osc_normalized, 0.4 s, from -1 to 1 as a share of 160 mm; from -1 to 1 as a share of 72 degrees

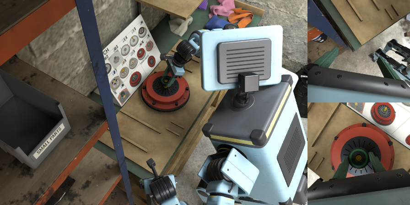R 531 -78 128, 27 31 -91, 75 -66 0, 56. L 289 398 154, 33 -35 -88, -72 -70 0, 110. Base. Camera 89 724 1237, 31 -48 -82, -84 -55 0

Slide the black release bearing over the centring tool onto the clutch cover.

[0.002, 0.002, -0.057, 0.000, 0.000, 0.000, 0.17, 0.000, 0.000, 0.000, 0.000, 0.000, 0.000, -1.00, 0.000, 0.000, 0.000]
